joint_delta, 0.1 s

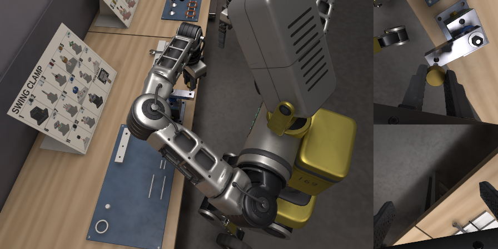R joints 0 103 20 122 -68 100 -130, 309 -360 234, 0 0 -100, 25 97 0, 110. L joints 112 -6 -96 82 -67 86 150, 361 -114 201, 0 0 -100, 90 -44 0, 23. Torso joints 347. Base. Camera 108 393 898, 24 -44 -87, -90 -44 -2

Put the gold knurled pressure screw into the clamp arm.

L498499490504500489545477 B500500500
